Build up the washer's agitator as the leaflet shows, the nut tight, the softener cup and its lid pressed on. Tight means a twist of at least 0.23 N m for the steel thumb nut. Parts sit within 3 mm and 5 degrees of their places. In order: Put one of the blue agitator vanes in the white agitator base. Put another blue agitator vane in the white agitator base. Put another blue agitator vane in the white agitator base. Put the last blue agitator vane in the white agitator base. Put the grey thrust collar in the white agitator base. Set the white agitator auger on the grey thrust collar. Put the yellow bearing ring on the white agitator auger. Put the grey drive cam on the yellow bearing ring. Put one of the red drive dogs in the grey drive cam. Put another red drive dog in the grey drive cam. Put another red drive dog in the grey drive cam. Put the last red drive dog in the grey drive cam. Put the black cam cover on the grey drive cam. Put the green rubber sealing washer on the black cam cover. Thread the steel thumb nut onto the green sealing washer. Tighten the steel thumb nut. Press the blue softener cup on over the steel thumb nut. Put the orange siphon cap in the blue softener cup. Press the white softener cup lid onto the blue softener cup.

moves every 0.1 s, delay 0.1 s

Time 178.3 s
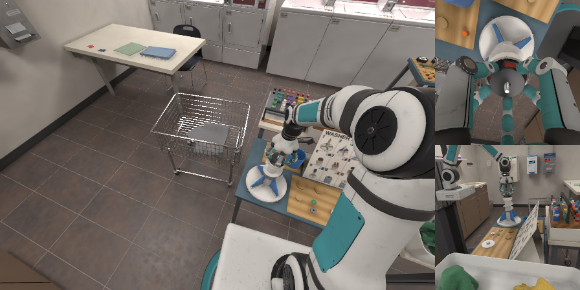C552 R568662361501600499416500446056t500464647i534489646m521529646r479529646l466489646e556536283

Rt500497500i503499500m502502500r498502500
Rr498502500
Rm501501500r499502500
R501497499i501500500l499499500
R500488500m500501500
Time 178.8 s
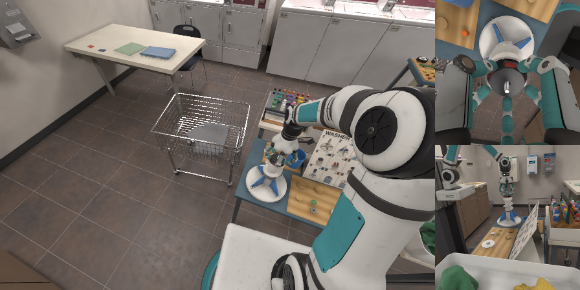C552 R568662361501600499416500446062t500461647i537488646m523531647r477531646l463488646e556536283

R500479500t500502500i499500500m499499500r501499500l502500500
R501476498t500505500i496501500m497496500r503496500l505502500
R504478496500501500500t500508500i492502500m495493500r505493500l508503500
R513487490500503500500t500505500i490503500m494492500r506492500
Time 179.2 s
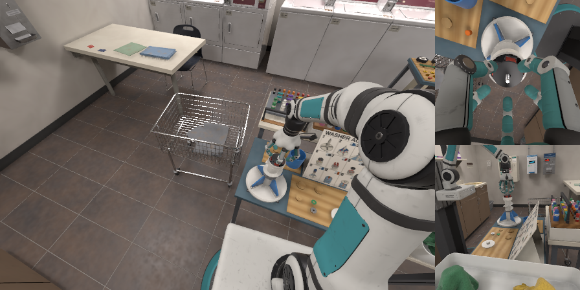C552 R568655361501600499416501446059t500463647i536488646m522531647r478531646l464488647e556534279

R523496484500506500500t500505500i496501500m497496500r503496500l505502500
R533502478500508500500t500504500i496501500m497497500r502497500l504501500
R540505475501510500500t500503499i497501499m497497499r502497499l504501499
R541513474500510500500t500501500i499500500m499499500r501499500l501500500
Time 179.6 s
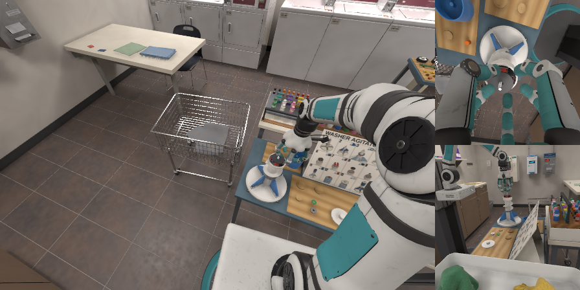C552 R577652355501600499412501453044t500470647i529490646m517524647r483524647l471491647e558532273

R540521476500510500500t500501500i499500500m499499500r501499500l501501500
R536530480500510500500t500504499i495502498m497495498r503496498l505502498
R531537484500510500500t500500501i500501500m500499500r500499500l501500500
R527541488500510499500t500500501m501501501r499501501
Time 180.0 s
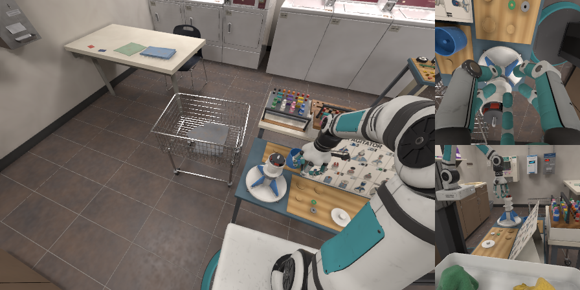C552 R594662345500600500405500468038t500472646i526491646m515522646r484522646l474492646e563533274

R524544490500510499500
R524545490500509500500i501499501
R527544489501509500500
R529542488501509499500
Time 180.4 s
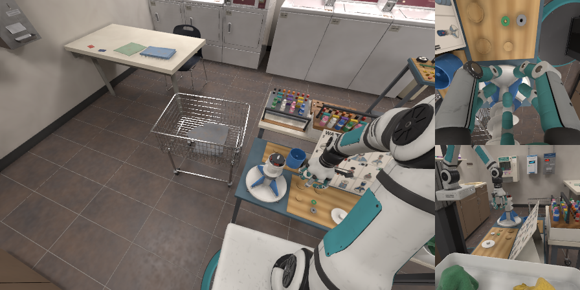C552 R606681341500600499402499482039t500472647i527492646m516522647r484522647l474491646e574540285

R530540488500509499500
R530539488500509499500
R528538487501509499500
R521534489501507500500
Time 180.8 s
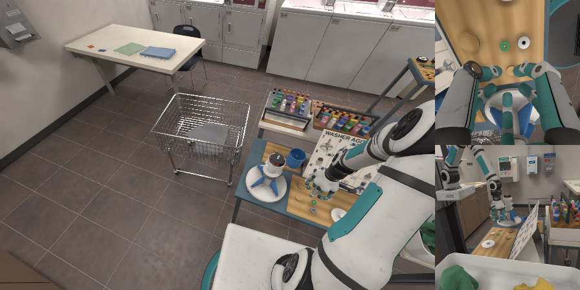C552 R620702335500600499400500498039t500472647i527491647m516522647r484523647l474491646e590553295

R514529493500506500500
R507522496500504499500
R502514498
R500506499
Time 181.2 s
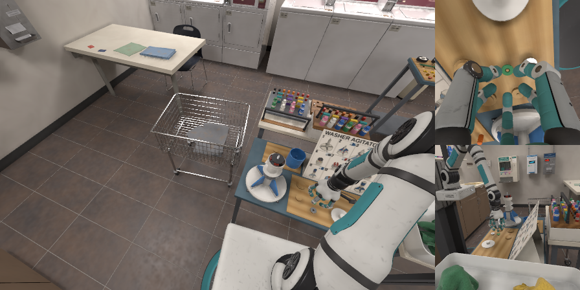C552 R626714333499600500400499506039t500472647i527491647m516522647r484523647l474491646e596560298

hold
hold
R500510500
R500520500
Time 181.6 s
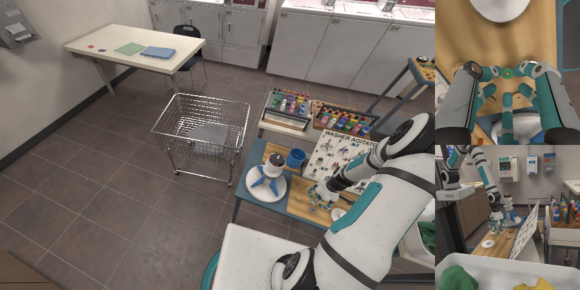C552 R626715332500600500400500506039t500472647i527491647m516522647r484523647l474491646e597561299

R500519499
R500513499
R500506499
hold
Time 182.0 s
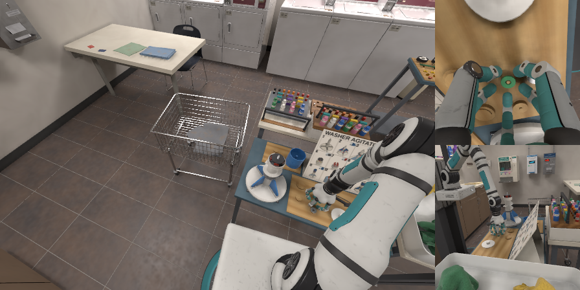C552 R626723333500600500400500506039t500472647i527491647m516522647r484523647l474491646e599567302

R499499499
Rt500503500i498501500m498498500r501498500l501501501
Rt500506500i495502500m496495500r503495500l504502501
Rt500507500i492503500m495492500r505493500l508503500
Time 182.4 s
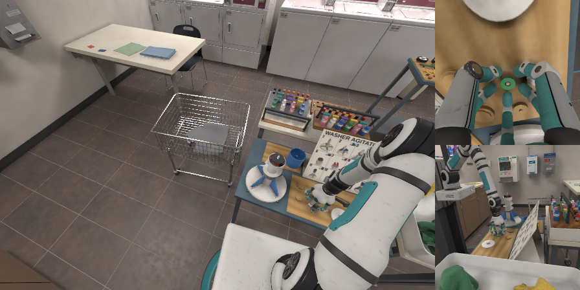C552 R626724333500600500400500506035t500475647i525492647m515521647r485521647l475492647e600568302

Rt500506500i490503500m497495500r504495500l506502500
Rt500506499i495502499m496495499r504495499l506502499
Rt500502499m498498499r502498499l502500499
Rt500504498i495501497m496494497r504495497l506502497
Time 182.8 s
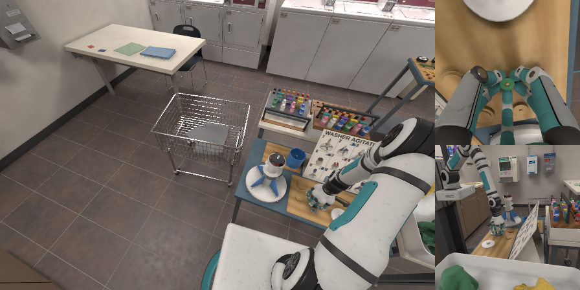C552 R626724333500600500400500506022t500481647i518494647m511515647r488516647l481494647e600568302

Rt500507496i491503495m493491494r506492495l510503495
Rt500508496i490503495m493490494r506491494l511504494
Rm493492494r506492495
Ri491502496l510503495
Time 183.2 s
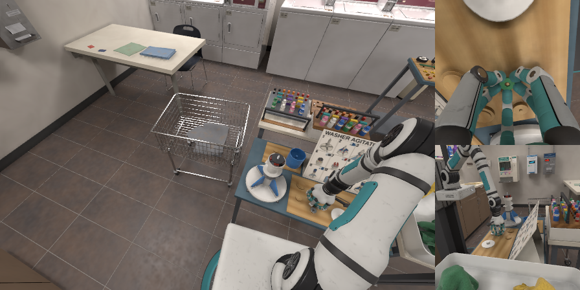C552 R626724333500600500400500506019t500482646i517495646m511514646r489514646l482494646e600568302

Rm493492495r506493496
Rl510502495
R500498499
R500489499
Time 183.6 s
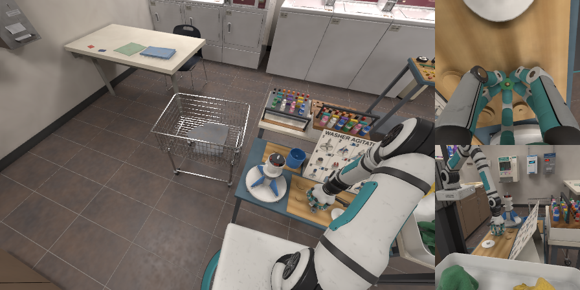C552 R626724333500600500400500506019t500482646i517495646m511514646r489514646l482494646e600568302

R499477500
R492467505
R484460510
R479457513i491501495
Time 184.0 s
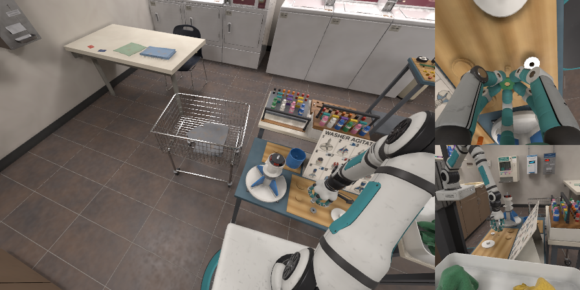C552 R624713334500600500400500506019t500482646i517495646m511514646r489514646l482494646e595561299

R477456514
R475455513
R474454511
R473454511
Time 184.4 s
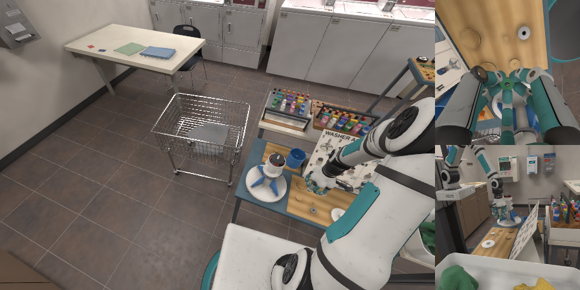C552 R612690341501600500400501506019t500482646i517495646m511514646r489514646l482494646e579545291

R473454511
R474453510
R474453509
R472456510
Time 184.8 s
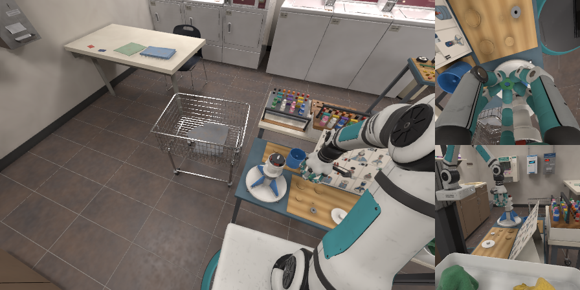C552 R600669346501600500400501506019t500482646i517495645m511514646r489514646l482494646e567536280

R469459512
R465464516i491500496l510502495
R461470519
R460480521
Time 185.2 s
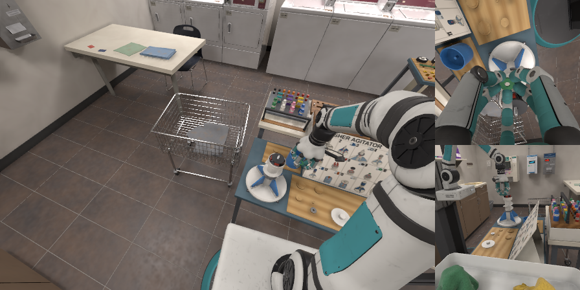C552 R586655352501600500400501506019t500482646i517494646m511514646r489514646l482494646e561533274

R461490521
R468500518
R477506513
R488510506
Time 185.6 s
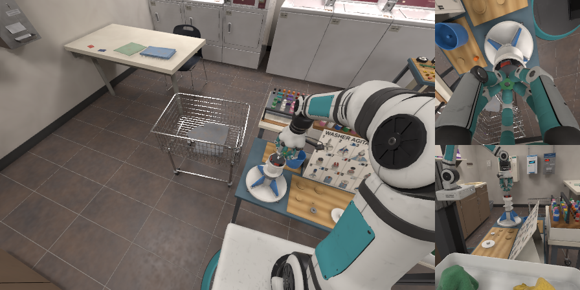C552 R569652361501600499400501506019t500482646i517494646m511514646r489514646l482494646e556534277

R497511501
R501507499
hold
hold
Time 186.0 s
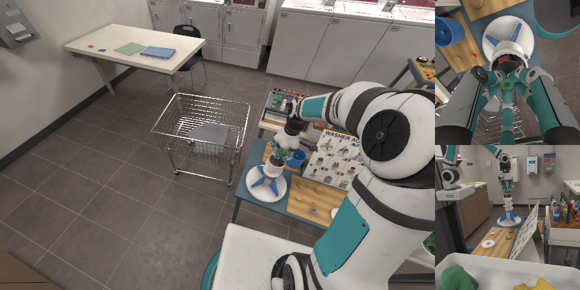C552 R568656362500600500400500506019t500482646i517494646m511514646r489514646l482494646e556534280

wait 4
R502499498
hold
hold
hold
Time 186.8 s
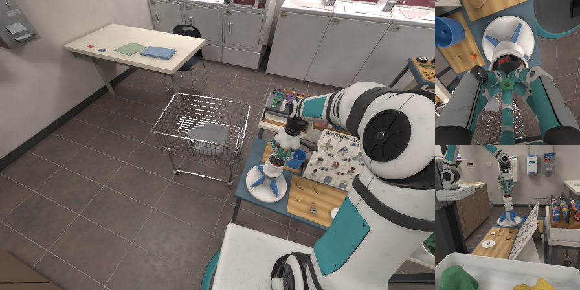C552 R569656362500600500400500506019t500482646i517494646m511514646r489514646l482494646e556534279

R499500498
R498501497501500500500m492493494l510501495
R498502496
R499504496
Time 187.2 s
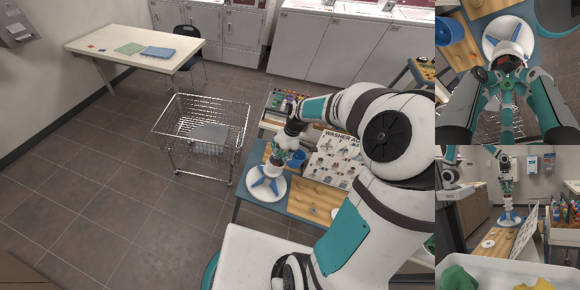C552 R568657361500600501400500506019t500482646i517494646m510514646r489514646l482493646e556534279

R500504498
R501504499
R500504499
R500504498
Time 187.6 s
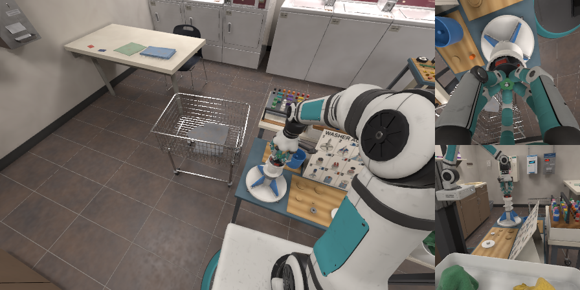C552 R568659361500600501400500506019t500482646i517494646m510514646r489514646l482493646e556535280

R501502498
R501501498m493493496l510503495
hold
hold
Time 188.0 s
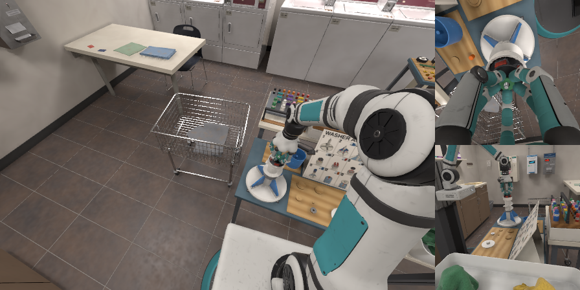C552 R568660361500600501400500506019t500482646i517494646m510514646r489514646l482493646e556535281

Rt500506497i494500497m495495496r504495496l508503496
Rt500502499i498500499m498498499r502498499l503501499
Rt500499500i501500500m500501500r500501500l500499500
Rm500501500l500499500
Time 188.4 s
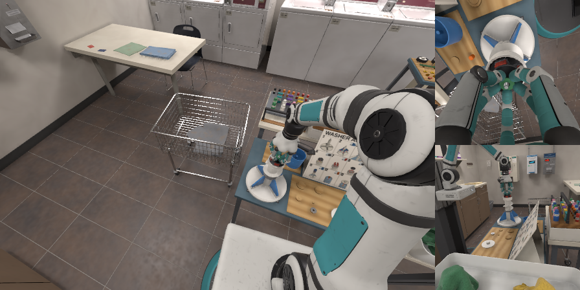C552 R568660361500600501400500506020t500481647i518494646m511514646r489514646l481493647e556535280

Rt500499500i501500500m500501500r500501500l499499500
Ri501499500m501501500r499501500
Rt500497500i503499500m502502500r498502500l497499500
Rr498502500l497499500
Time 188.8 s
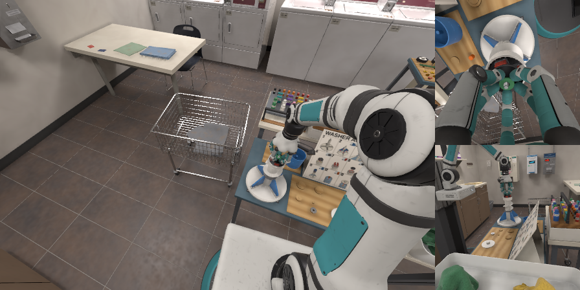C552 R568660361500600501400500506025t500479647i520493646m512516647r487516646l479492647e556535281

Ri501499500m502503500r499502500
Rt500499500i501500500r499502500l499500500
R501497499t500499500i501500501m501502500
R500488499i502500501l500501500
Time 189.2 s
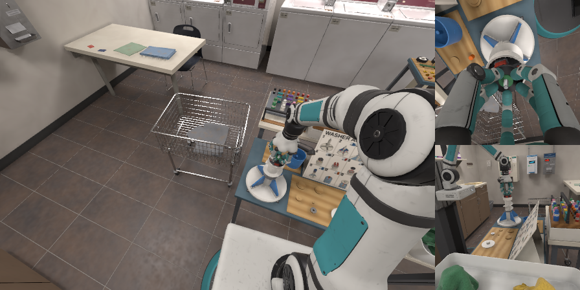C552 R568660361500600501400500506030t500477647i521493646m514518646r486518646l477492647e556535280

R501480498t500498500i502499501m501502500r499502500l499500500
R504480496t500495500i505498500m503504500r497504500l496499500
R509483493500499500500m503504500
R519488486500498500500r498503500
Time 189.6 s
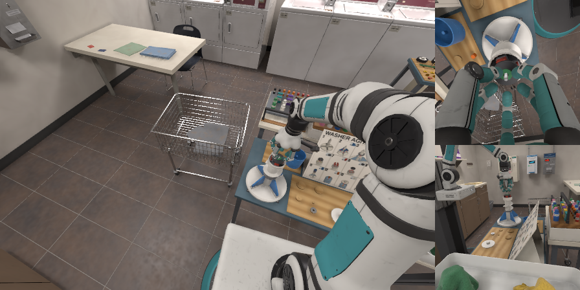C552 R569652360500600501400500505038t500472647i525491647m516522646r484521646l474491647e556533275

R529494479500497500500
R537502474500497500500i501500500
R541509472500496500500
R539519473499496500500
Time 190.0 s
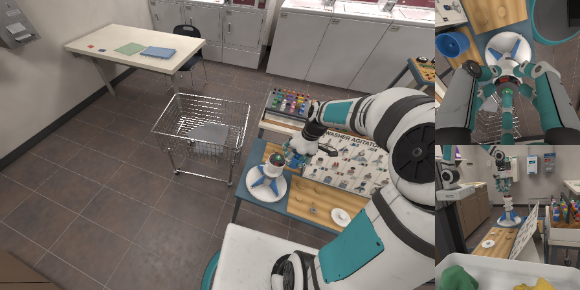C552 R584652349500600501400500500041t500471647i527491647m517523647r483523646l473491647e559531270

R534528475499496499500
R528536478500496499500
R523541481500497499500
R521544483500497499500
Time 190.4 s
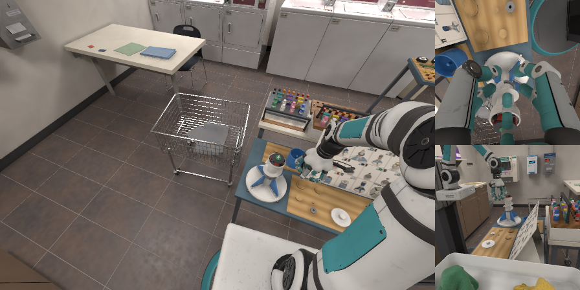C552 R597668340500600500400500494041t500471647i527491647m517523647r483523646l473491647e565534275

R520545484500497499500
R519545483500497500500
R520543483500497500500
R522541483500498499500
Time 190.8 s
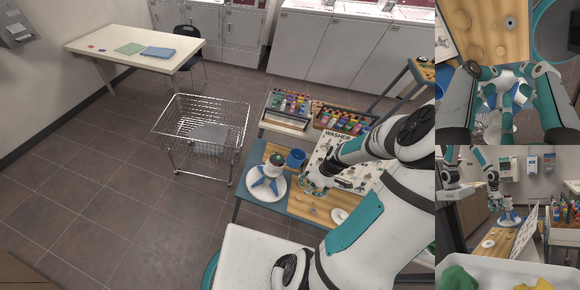C552 R605686334499600500401499490041t500471647i527491647m517523647r483523646l473491647e573539283

R524539483500498499500
R524537482501498499500
R523536481501498499500
R521531483500498499500
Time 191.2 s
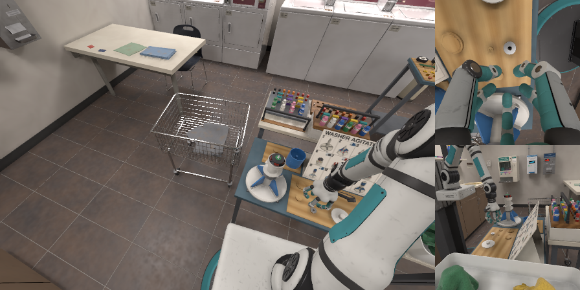C552 R617706325500600500401500486041t500471647i527491647m517523647r483523646l473491647e589551292

R517525486
R509519491
R503513496
R500506499500499500500
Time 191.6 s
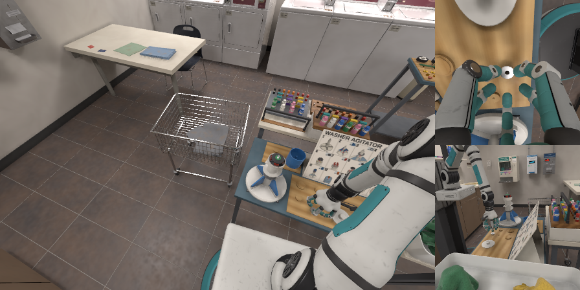C552 R621715321500600500401500485041t500471647i527491647m517523647r483523646l473491647e595557294

hold
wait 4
R499499499
hold
hold
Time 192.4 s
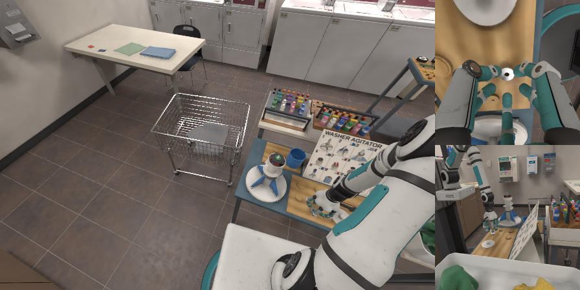C552 R621715321500600500401500485041t500471647i527491647m517523647r483523646l473491647e596558295

hold
R500511500
R500521501
R500520500
R500513500
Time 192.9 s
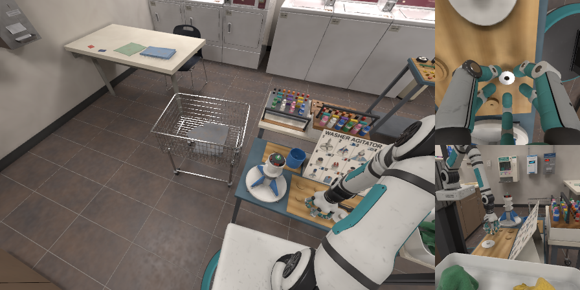C552 R621720322500600500401500485041t500471647i527491647m517523647r483523646l473491647e599562298

R499507499
hold
hold
Rt500502500i498501500m499499500r501499500l502501500
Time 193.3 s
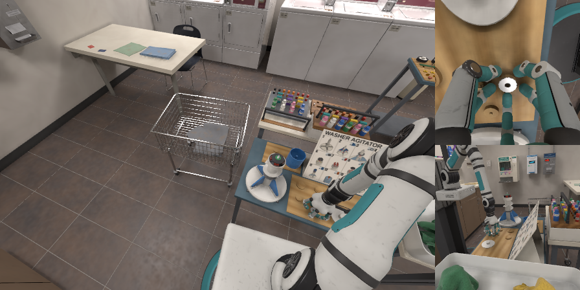C552 R621724322500600500401500485041t500471647i527491647m517523647r483523646l473491647e600565299

Rt500506500i495502500m497496500r503497500l505502500
Rt500506500i492503500m495493500r505494500
Rt500505500i495501500m497496500r503497500l505502500
Rt500505500i495502500m497496500r503496500l505502500
